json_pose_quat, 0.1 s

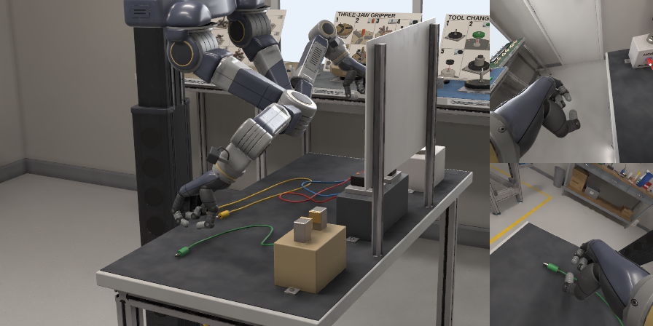R 224 -574 896, -4 -26 -96, -98 17 -1, 10, tips 18 29 106, 18 65 108, 6 44 74, -10 40 66, -21 39 60. L 400 304 1003, 8 -25 -97, -95 -31 0, 10, tips 17 -29 107, 18 -65 108, 6 -43 74, -10 -40 66, -21 -39 59. Base. Camera 906 -2071 1519, -34 90 -28, 94 34 -3
{"right": {"position": [0.224, -0.574, 0.896], "rotation": [0.100, 0.637, -0.760, 0.087], "gripper": 0.010, "thumb": [0.018, 0.029, 0.106], "index": [0.018, 0.065, 0.108], "middle": [0.006, 0.044, 0.074], "ring": [-0.010, 0.040, 0.066], "little": [-0.021, 0.039, 0.060]}, "left": {"position": [0.400, 0.304, 1.003], "rotation": [0.077, 0.804, -0.581, 0.105], "gripper": 0.010, "thumb": [0.017, -0.029, 0.107], "index": [0.018, -0.065, 0.108], "middle": [0.006, -0.043, 0.074], "ring": [-0.010, -0.040, 0.066], "little": [-0.021, -0.039, 0.059]}, "base": [0.000, 0.000, 0.000]}

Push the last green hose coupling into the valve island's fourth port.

{"right": {"position": [0.221, -0.574, 0.893], "rotation": [0.101, 0.631, -0.764, 0.082], "index": [0.018, 0.064, 0.108], "little": [-0.021, 0.039, 0.059]}, "left": {"thumb": [0.018, -0.029, 0.107], "middle": [0.006, -0.044, 0.074], "ring": [-0.010, -0.040, 0.065], "little": [-0.021, -0.040, 0.059]}}
